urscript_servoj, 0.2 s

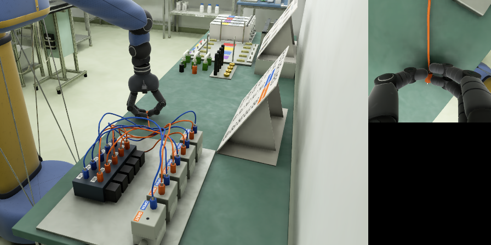R joints 90 33 -120 98 -58 -6 -47, 758 -178 14, 5 2 -100, -93 -35 -6, 3, tips 0 -15 159, 15 8 160, -15 13 160. Torso joints 850. Camera 1176 -1233 622, -22 84 -49, 97 26 2
servoj([1.5723, 0.5678, -2.0933, 1.7072, -1.0099, -0.1106, -0.8123])
rq_move(250)
set_thumb([0.000, -0.015, 0.159])
set_index([0.015, 0.008, 0.160])
set_middle([-0.015, 0.013, 0.160])
set_torso([0.850])

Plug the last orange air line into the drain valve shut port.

servoj([1.5860, 0.5735, -2.0863, 1.7205, -1.0246, -0.1032, -0.8053])
rq_move(255)
set_thumb([0.000, -0.006, 0.154])
set_index([0.015, 0.002, 0.157])
set_middle([-0.015, 0.003, 0.156])
